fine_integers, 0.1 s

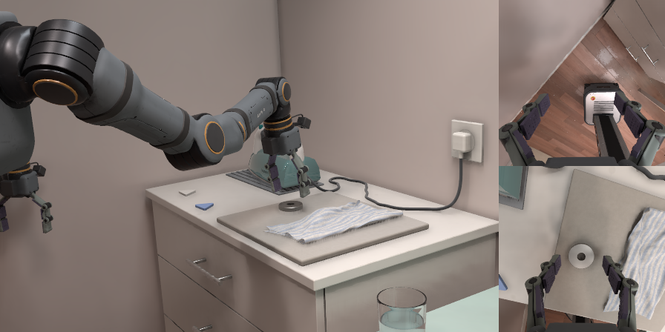R 650 -410 912, 15 -9 -98, -50 -86 0, 74. L 532 216 833, 0 0 -100, 0 -100 0, 106. Camera -759 -712 1312, 94 26 -23, 25 -96 -7
64994,-40971,91178,29776,-8039,2596,7418,53189,21630,83331,-31399,-1,29,10600

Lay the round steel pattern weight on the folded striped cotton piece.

65160,-40943,88961,29811,-7916,2622,7419,53195,21594,83341,-31402,2,10,10600
